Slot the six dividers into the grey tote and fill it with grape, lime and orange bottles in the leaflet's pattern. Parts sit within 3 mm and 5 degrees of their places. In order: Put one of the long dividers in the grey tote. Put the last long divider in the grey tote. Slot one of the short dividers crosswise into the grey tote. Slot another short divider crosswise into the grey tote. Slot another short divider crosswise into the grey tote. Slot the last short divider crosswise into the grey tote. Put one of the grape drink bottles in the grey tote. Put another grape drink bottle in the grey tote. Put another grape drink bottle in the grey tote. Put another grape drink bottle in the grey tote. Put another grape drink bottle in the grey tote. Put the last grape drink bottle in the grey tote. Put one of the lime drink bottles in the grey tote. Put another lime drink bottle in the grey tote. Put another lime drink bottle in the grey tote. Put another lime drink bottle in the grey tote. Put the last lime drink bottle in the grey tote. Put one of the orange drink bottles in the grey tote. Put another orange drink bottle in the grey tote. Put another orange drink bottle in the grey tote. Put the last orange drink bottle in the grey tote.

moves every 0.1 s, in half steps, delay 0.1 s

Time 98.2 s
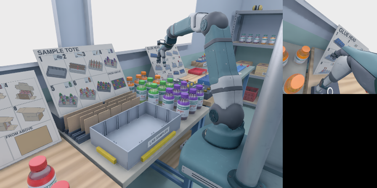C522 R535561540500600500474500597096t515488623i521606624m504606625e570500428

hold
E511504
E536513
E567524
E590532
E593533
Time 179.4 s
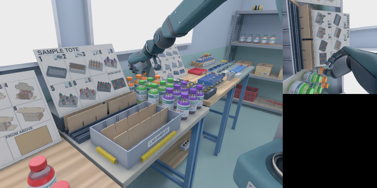C522 R495551439511577563403494525014t515533625i521562626m504561626e565466342

B514501577
B514501573
R500500500 B514501569
B513501564
B511501557
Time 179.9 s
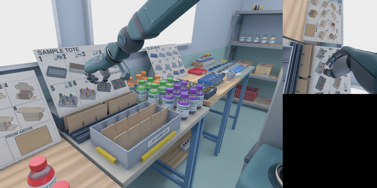C522 R459551401493577564400494497014t515533625i521562626m504561626e554466327

B509501549
B507501540
R500500500 B506501530
R502500502 B504501521
B502500511
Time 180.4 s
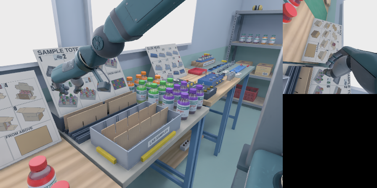C522 R445551377483577562402494481014t515533625i521562626m504561626e549466317

B503500503
B509500500
B519500499
R498500498 B530500499
B539500498
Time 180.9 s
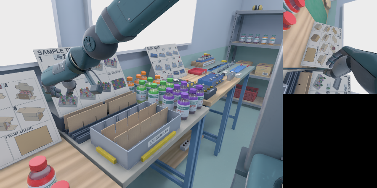C522 R440551370482577562402493480014t515533625i521562626m504561626e546466313

B547500499
B554500499
B560500499
B564500499
B566500500
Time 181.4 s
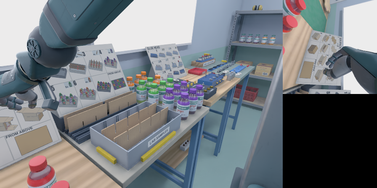C522 R424551347483577562402494480014t515533625i521562626m504561626e530466291

B567500500
B567500500
B566500500
B562500500
B557500500
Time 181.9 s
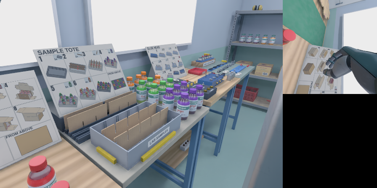C522 R402551318483577562402494480014t515533625i521562626m504561626e509466262

B550500500
B543500500
B534500500
B524500500
B514500500
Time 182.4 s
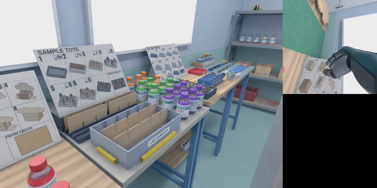C522 R388551299483576562402494480014t515533625i521562626m504561626e494466241

B506500499
B502500493
B503500483
B506500470
R498500500 B508500459
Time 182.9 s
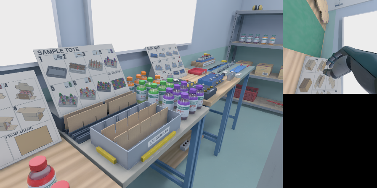C522 R389551302485577562402494484014t515533625i521562626m504561626e491466239

R500500502 B510500449
B511499440
R500500500500500500500 B513499432
B514499428
R500500500 B515499425
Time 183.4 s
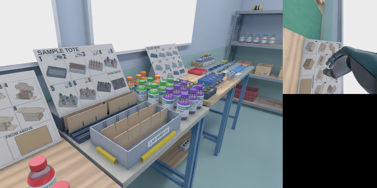C522 R403551327499577564400494506014t515533625i521562626m504561626e489466242

B515499422
B515499421
B515499423
B514499428
B513499433
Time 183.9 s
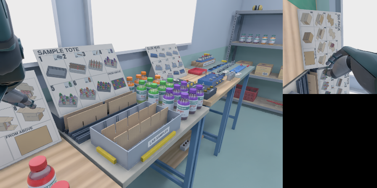C522 R429551354517577562406494534014t515533625i521562626m504561626e488466248

B512499440
B510499449
B508500459
R500500500 B506500470
B504500481
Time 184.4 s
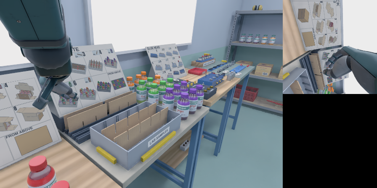C522 R451551367529577557415494552014t515533625i521562626m504561626e488466253

B501500492
R499500498
hold
hold
hold
